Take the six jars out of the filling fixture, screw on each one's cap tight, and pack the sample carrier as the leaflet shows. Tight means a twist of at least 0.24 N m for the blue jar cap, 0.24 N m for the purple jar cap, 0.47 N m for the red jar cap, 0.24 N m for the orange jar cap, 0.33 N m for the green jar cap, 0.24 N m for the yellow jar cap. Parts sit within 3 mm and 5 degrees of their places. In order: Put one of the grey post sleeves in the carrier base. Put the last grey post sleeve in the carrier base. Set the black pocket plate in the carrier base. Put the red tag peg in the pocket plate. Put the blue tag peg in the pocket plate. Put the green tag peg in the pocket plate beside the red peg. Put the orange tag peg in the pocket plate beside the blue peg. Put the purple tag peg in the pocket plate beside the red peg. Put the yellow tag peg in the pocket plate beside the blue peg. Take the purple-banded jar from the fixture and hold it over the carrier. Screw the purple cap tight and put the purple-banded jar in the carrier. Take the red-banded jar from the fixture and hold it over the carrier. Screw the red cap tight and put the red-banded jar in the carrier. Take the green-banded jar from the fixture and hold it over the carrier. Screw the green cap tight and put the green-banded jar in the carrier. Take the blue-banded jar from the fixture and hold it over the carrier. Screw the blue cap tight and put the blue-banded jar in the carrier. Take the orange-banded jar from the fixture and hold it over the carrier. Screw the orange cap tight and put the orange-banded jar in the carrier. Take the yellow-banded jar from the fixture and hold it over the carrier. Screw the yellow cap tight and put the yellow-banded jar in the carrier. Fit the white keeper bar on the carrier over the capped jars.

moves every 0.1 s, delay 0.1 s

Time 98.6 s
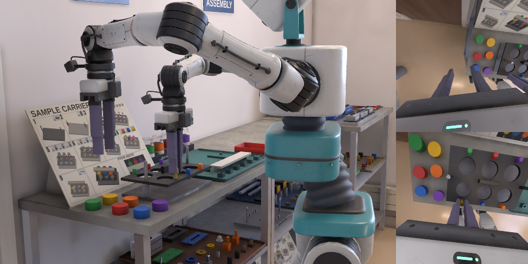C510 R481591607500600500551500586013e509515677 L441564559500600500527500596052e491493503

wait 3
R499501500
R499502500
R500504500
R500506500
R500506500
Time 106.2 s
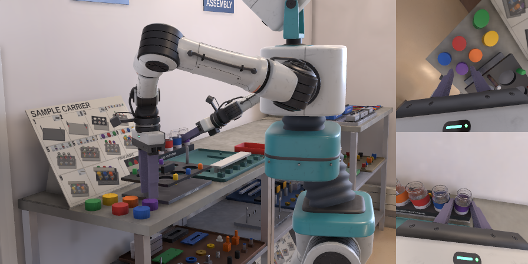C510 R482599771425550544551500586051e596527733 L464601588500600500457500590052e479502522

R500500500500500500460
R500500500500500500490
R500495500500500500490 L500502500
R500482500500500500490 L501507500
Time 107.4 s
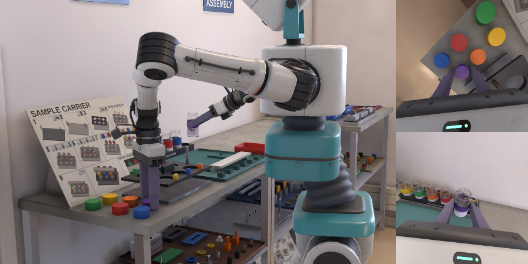C510 R491580750420550534539500592046e618530726 L464609588500600500457500590052e477507523

R488487446500485500500
R489486446500485500500 L500500500
R490486446500485500500
R490487446500485500500
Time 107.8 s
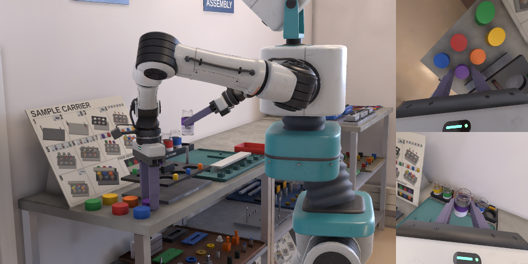C510 R486574726415550516518500598046e617528726 L464609588500600500457500590052e477507523

R490488446500485500500
R490488445500485500500
R490490445499485500500
R491494445499485500500
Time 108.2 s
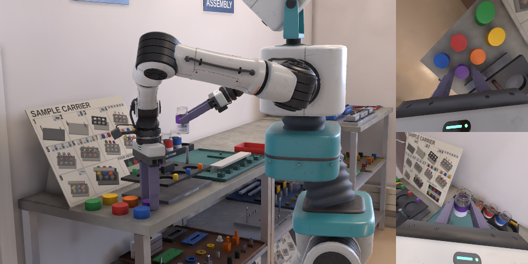C510 R481568699414550494493500600046e609526730 L464609588500600500457500590052e477507523

R491496445500484500500
R491498445500484500500
R491499444500485500500
R492500444500485501500e461496506 Le500500501
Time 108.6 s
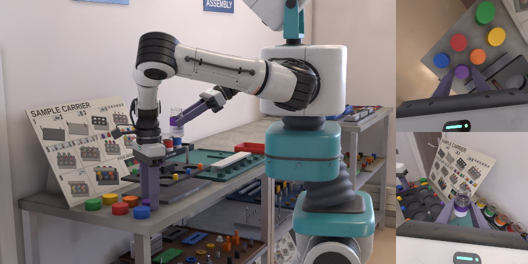C510 R478567678417550477473500596046e600526732 L464609588500600500457500590052e477507523

R492500445500485501500
R492499446500485500500
R493500450499486499500
R495500461499489500500
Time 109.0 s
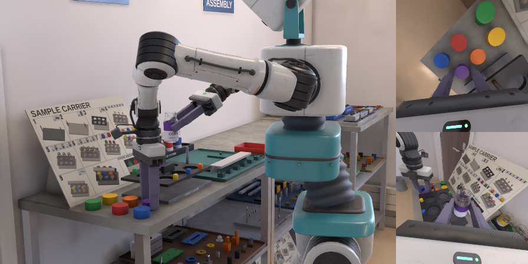C510 R474567652425550457450500587046e577524734 L464609588500600500457500590052e477506523

R497500475500493501500
R499499489
hold
hold
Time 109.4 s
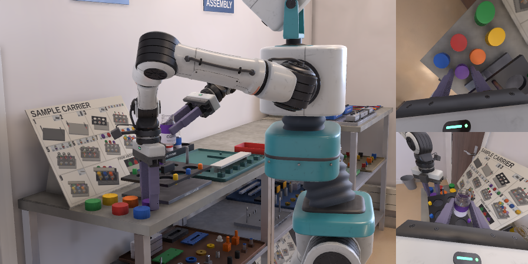C510 R473567645427550452445500584046e571524733 L464609588500600500457500590052e477506523

R500500500
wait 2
L500500500500500500460
L500500500500500500460
L500500500500500500460
hold
L500500500500500500460
L500500500500500500490
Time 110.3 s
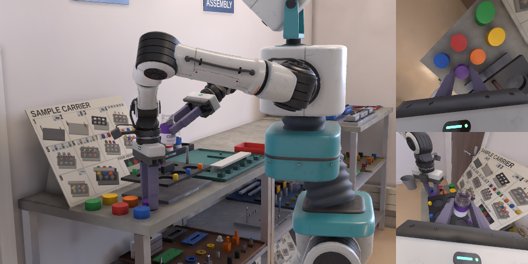C510 R473567645427550453445500584046e571524733 L464609588500600500457500590042e477506523

L500499500500500500490
L500489500500500500490
L500474500
L500461501e508479493
L500453502500499499500
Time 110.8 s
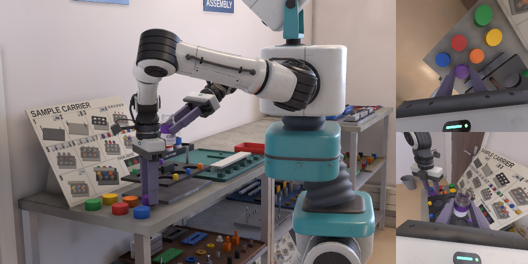C510 R473567645427550452445500584046e571524733 L464602589500600500457500590042e479501521

L501450506500494499500
L502452510499487500500
L504457517499483500500e507477514
L505462525500482500500e506478522
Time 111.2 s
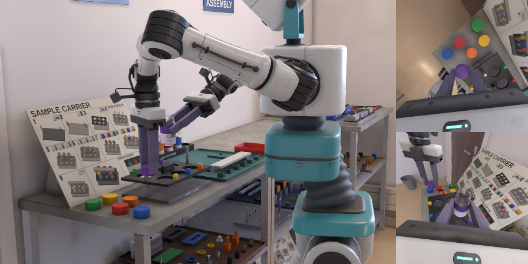C510 R473567645427550453445500584046e571524733 L465583591500600500448500586042e482495521

L505466532500482500500e504481528
L506470536500482500500e504483532
L507472538500482500500e505485535
L507472539500482500500e507486536
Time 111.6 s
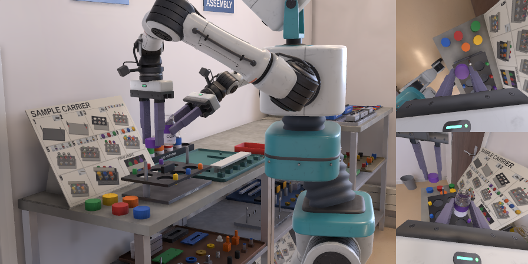C510 R473567645427550453445500584046e571524733 L467566606500600499425500566042e485484537

L507472539500482500500e509487536
L507473540501482500500e511489536
L507476540501483500500
L508479541500483501500
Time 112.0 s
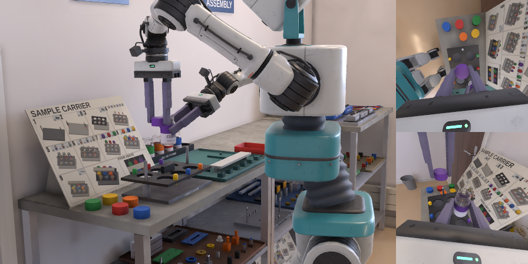C510 R473567645427550453445500584046e571524733 L471554623501600500409501542042e489480553

L508484543500482501500
L508491545501482501500
L506501537501487500500
L504509524501492500500e507506523
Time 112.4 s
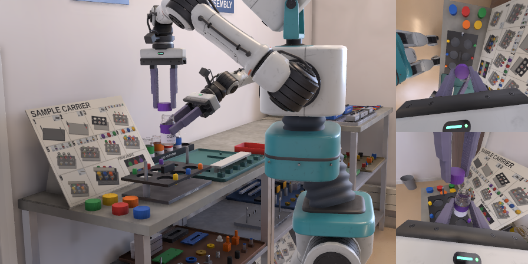C510 R473567645427550453445500584046e571524733 L474548640500600499402500520042e494480568

L502510511501496500500
L500506503
L500503500
hold
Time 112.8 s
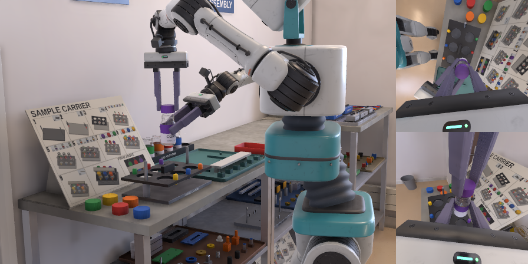C510 R473567645427550453445500584046e571524733 L475551646500600500401500512042e495483574

hold
hold
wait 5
L499502500
L499504500
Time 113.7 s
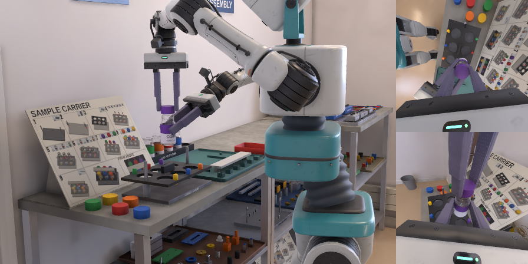C510 R473567645427550453445500584046e571524733 L475552646500600500401500513042e495483574

L500505500
L500506500
L500506500
L500506500
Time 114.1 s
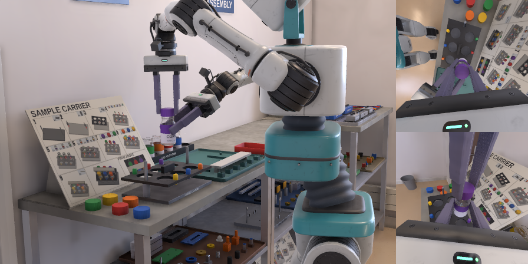C510 R473567645427550453445500584046e571524733 L475554646500600500401500513042e495484574

L500506500
L500506500
L500505500
hold
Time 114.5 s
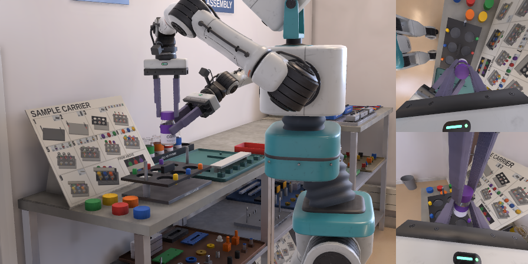C510 R473567645428550453445500584046e571524733 L475557646500600500401500513042e494484574

hold
L500501500499503500500
R501499500500497500500 L500502500500522500500
R501499500500495500500 L500502500500544500500e495506498
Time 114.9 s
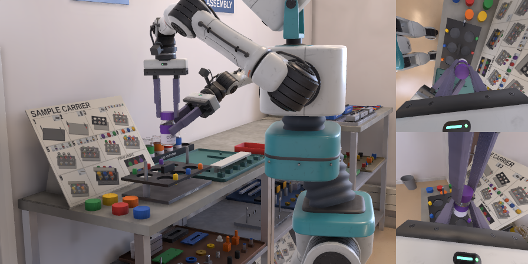C510 R473567645428550452445500583046e571524733 L475557646500600500402500518042e494484574

R500498499500494501500 L500501500500554500500
R500498499500494501500 L500501500500555500500
R501499500500494500500 L500501500500556500500e494509499
R501499500500494500500e500489499 L500502500500556500500
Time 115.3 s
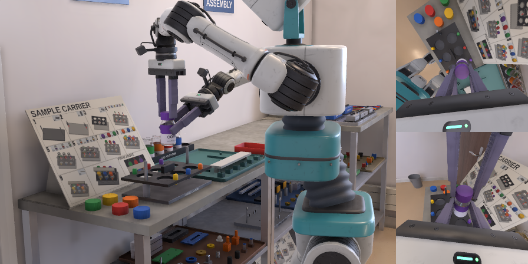C510 R473567645432550446438500578046e572522733 L475557646500600500443500582042e491488573

R501499500500494500500 L500501500500556500500
R500499500500495501500 L499501500500555500500
R500500500500495501500 L499502500500555500500e496509500
R500499500500494500500 L500501500500556500500
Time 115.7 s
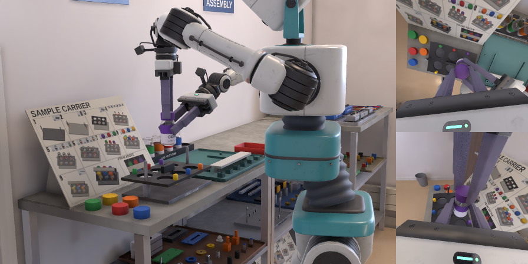C510 R473568645437550440431500573046e572518733 L475557646500600500522500598042e488492572

R500498500500494500500 L500500500500556500500
R501499500500494500500 L500501500499555500500e497508501
R500500500500494501500 L500501500499555500500
R501500500500494501500 L500501500500555500500
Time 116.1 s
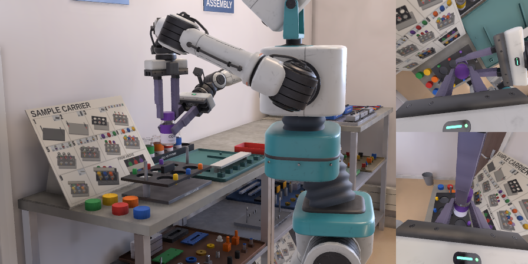C510 R473567645443549434424500565046e571521733 L475557646500600500592500540042e487496572

R501500500501495500500 L500501500500555500500e497506500
R500500499501495500500 L500501499500555500500
R501500499500494500500 L500501499499555500500
R501500500500494500500 L500501500499555500500e499506502
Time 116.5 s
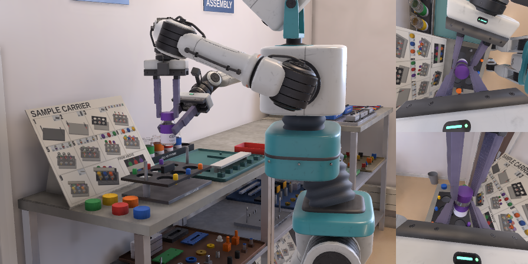C510 R474567645449550430419500559046e570523733 L475557646500600500591500460042e485499572

R500500500501494500500 L500500501500555500500
R500499500501494500500 L500500500500555500500
R501500500500494500500 L500500500500555500500e499505502
R501500500500495500500 L500501500499555500500
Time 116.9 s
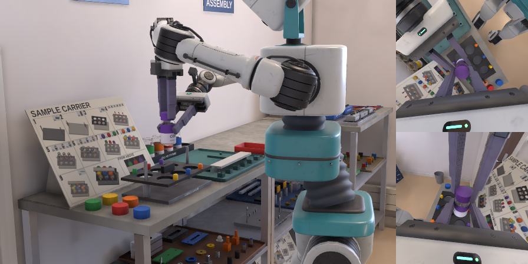C510 R474567645455550426415500552046e569524733 L475557646500600500542500409042e484501572

R500500500500495500500 L500500500500555500500e500502501
R500500499501494500500e492499499 L500500500500555500500
R500500500501494500500 L500500500500555500500
R501500500501495500500 L501500500500554500500
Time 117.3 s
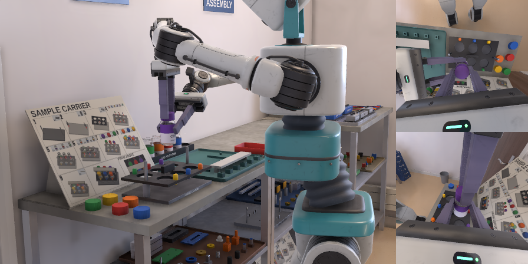C510 R474567645461550422410500544046e566525732 L474557646500600500461500408042e484502573

R501501500500497500500 L500501500500546500500
R500500500 L500500500499538500500
L500500500500529500500
L501500500500522500500
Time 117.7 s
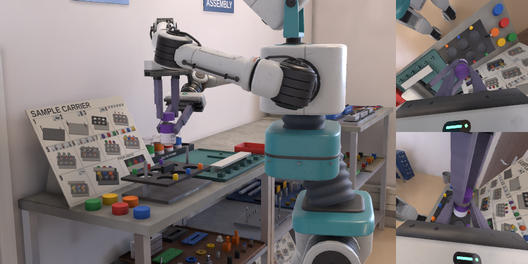C510 R474567645463550421409500542046e565525732 L475557646500600500412500452042e483505573

R500500500501498500500 L500499499500513500500
R500500500500497500500 L500499499500506500500
R501500500
R501500500500497500500 L501500500
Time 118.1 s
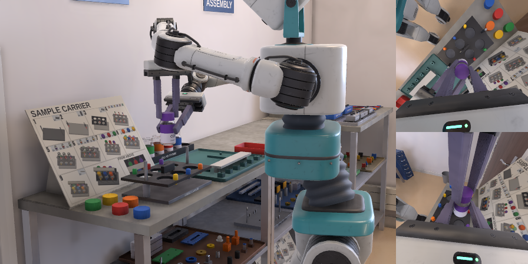C510 R474567645463550421409500542046e565525732 L474557646500600500408500461042e483505573

hold
hold
R501500499500498500510
R501500499500498500505
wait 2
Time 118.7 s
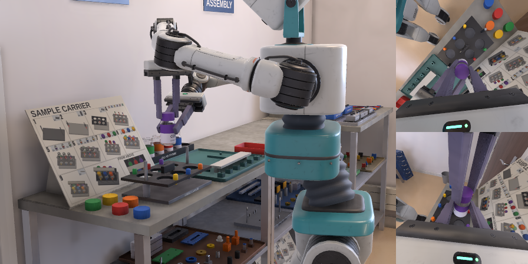C510 R474567645463549422410500543046e565525732 L474557646500600500408500461042e483505573

hold
hold
R501500501
R503496507
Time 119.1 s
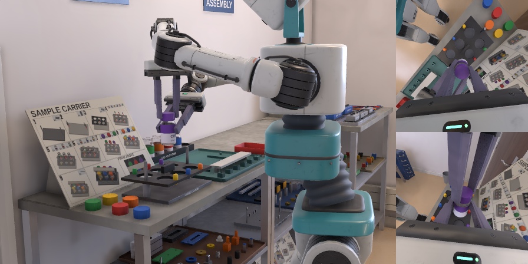C510 R474567645464550421409500541051e565525732 L475557646500600500407500463042e483506573

R506492514 L500500500500497500500
R509489522500501500500 L500500500500486500500e502495500
R509490528500504500500e525497504 L500501501500472500500
R506498532500512500500e532497503 L500502502500459500500
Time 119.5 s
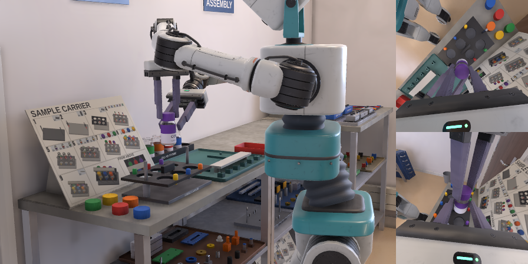C510 R476564650464550421409500542051e570525733 L475557646500600500411500455042e483505573

R501507535500519500500 L501503502500451500500
R499511537500522499500 L501504502500448500500
R498513538500523499500 L501503503500448500500
R498513538500523500500 L500504503500447500500e503497502
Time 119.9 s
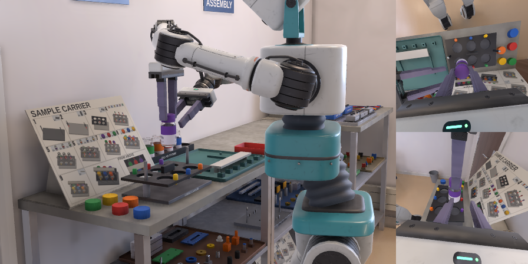C510 R477566665446550432422500563051e585525734 L475559647500600500460500408042e484504574

R500513539500523500500 L500504502500447501500e503495502
R500513539500523500500 L501503502500447501500e502496502
R500513539500523500500 L501503502500448500500
R500513537500522500500 L500504502500450500500
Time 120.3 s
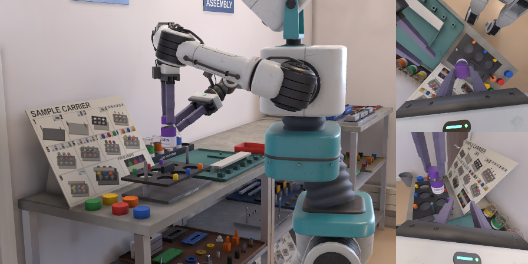C510 R477572684424550458452500588051e601526732 L475561648499600500546500411042e485503574

R501512535500521500500 L500504502500452500500e502497502
R501511535500520499500 L501503501500454500500e503493501
R502511535500520499500 L501502501500454500500
R502511536501521500500 L500504501500453500500
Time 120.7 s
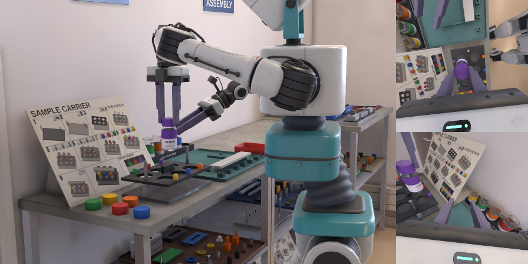C510 R477577700415550483481501598051e605527731 L475562649499600500593501464042e486501575

R502511539500523500500 L500504502500450500500
R502511541500524500500 L500504502500448500500e503495501
R503512540500524500500 L500504502500447500500e504493501
R503512540500523501500 L501503501501447500500e502494500
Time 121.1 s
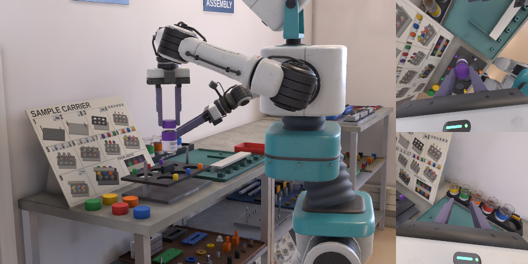C510 R478582714414551509510500599051e605527731 L475564650500600499596501528042e486500576

R504513540500524500500 L501504501501447500500
R501513537500522500500 L500504502500447500500
R496514531501516500500 L500504501500447500500e504494503
R492513524501510500500e476499503 L500504501500448500500e504493501
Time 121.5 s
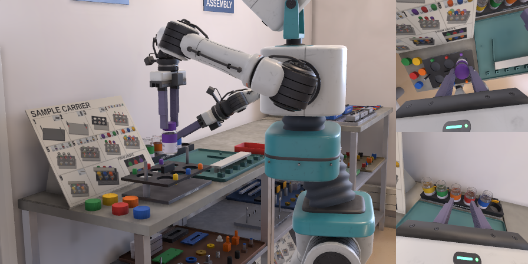C510 R479588733423550539545501589051e595528733 L476566651500600500537500593042e488498577

R490511515500505500500 L501503501501449500500e503493501
R490506509 L501507501500458500500
L500515501500476500500
L500518501500491500500
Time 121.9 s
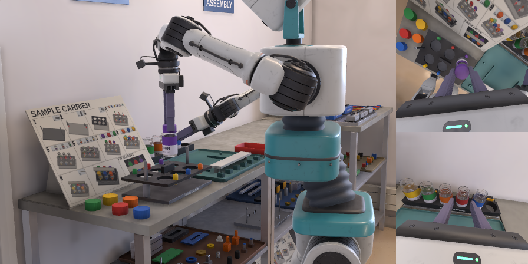C510 R475592739425550544551500586051e589527734 L476569651500600500472500596042e489497577

R500500500 L500511500
L500505500
hold
L500500500
